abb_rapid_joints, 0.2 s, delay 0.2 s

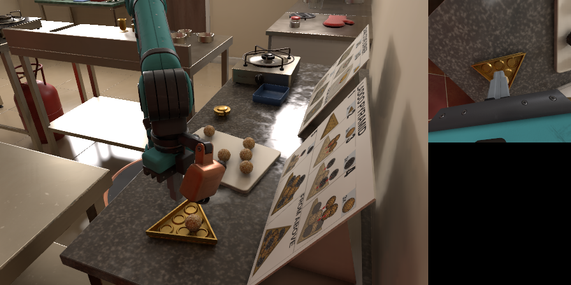R joints 1 -3 107 0 76 -37, 622 -13 81, 0 0 -100, -59 81 0, 0. Camera 1147 -57 528, -82 20 -53, 25 97 -2
MoveAbsJ [1.3,-2.7,106.8,0.1,76.0,-37.4], vmax, fine, tool0;
g_MoveTo 0.0;

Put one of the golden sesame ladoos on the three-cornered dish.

MoveAbsJ [0.7,-1.9,105.9,0.1,76.0,-36.7], vmax, fine, tool0;
g_MoveTo 40.0;
